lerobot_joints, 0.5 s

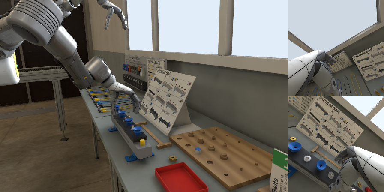R joints 44 95 -83 134 18 -51 98, 499 -413 118, 0 0 -100, 98 -19 0, 77, tips 11 5 134, 25 98 136, 7 98 135, -11 99 131. L joints 110 37 -68 71 -103 89 -122, 674 -30 506, 0 0 -100, -100 0 0, 104, tips 9 10 133, 25 -112 135, 6 -113 135, -11 -113 131. Torso joints 773. Camera 85 -1242 415, 51 82 -24, 84 -54 -5
{"right_j1.pos": 43.6, "right_j2.pos": 94.6, "right_j3.pos": -82.8, "right_j4.pos": 133.6, "right_j5.pos": 17.8, "right_j6.pos": -50.7, "right_j7.pos": 97.7, "right_grip.pos": 75, "right_thumb_x.pos": 11.1, "right_thumb_y.pos": 4.6, "right_thumb_z.pos": 133.8, "right_index_x.pos": 24.8, "right_index_y.pos": 98.2, "right_index_z.pos": 135.5, "right_middle_x.pos": 6.6, "right_middle_y.pos": 97.9, "right_middle_z.pos": 135.2, "right_ring_x.pos": -11.4, "right_ring_y.pos": 98.6, "right_ring_z.pos": 131.2, "left_j1.pos": 109.9, "left_j2.pos": 36.7, "left_j3.pos": -67.6, "left_j4.pos": 71.2, "left_j5.pos": -102.5, "left_j6.pos": 88.9, "left_j7.pos": -122.3, "left_grip.pos": 100, "left_thumb_x.pos": 8.8, "left_thumb_y.pos": 9.9, "left_thumb_z.pos": 133.1, "left_index_x.pos": 24.9, "left_index_y.pos": -112.5, "left_index_z.pos": 134.8, "left_middle_x.pos": 6.5, "left_middle_y.pos": -112.6, "left_middle_z.pos": 135.3, "left_ring_x.pos": -11.4, "left_ring_y.pos": -113.2, "left_ring_z.pos": 131.3, "t1.pos": 773.1}

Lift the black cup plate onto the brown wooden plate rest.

{"right_j1.pos": 42.9, "right_j2.pos": 94.1, "right_j3.pos": -82.9, "right_j4.pos": 133.3, "right_j5.pos": 17.0, "right_j6.pos": -50.6, "right_j7.pos": 98.1, "right_grip.pos": 75, "right_thumb_x.pos": 11.2, "right_thumb_y.pos": 4.4, "right_thumb_z.pos": 133.8, "right_index_x.pos": 24.7, "right_index_y.pos": 98.6, "right_index_z.pos": 135.6, "right_middle_x.pos": 6.7, "right_middle_y.pos": 97.6, "right_middle_z.pos": 135.2, "right_ring_x.pos": -11.4, "right_ring_y.pos": 97.9, "right_ring_z.pos": 131.2, "left_j1.pos": 109.9, "left_j2.pos": 36.7, "left_j3.pos": -67.6, "left_j4.pos": 71.2, "left_j5.pos": -102.5, "left_j6.pos": 88.9, "left_j7.pos": -122.3, "left_grip.pos": 100, "left_thumb_x.pos": 8.8, "left_thumb_y.pos": 9.9, "left_thumb_z.pos": 133.1, "left_index_x.pos": 24.9, "left_index_y.pos": -112.5, "left_index_z.pos": 134.8, "left_middle_x.pos": 6.5, "left_middle_y.pos": -112.6, "left_middle_z.pos": 135.3, "left_ring_x.pos": -11.4, "left_ring_y.pos": -113.2, "left_ring_z.pos": 131.3, "t1.pos": 773.1}
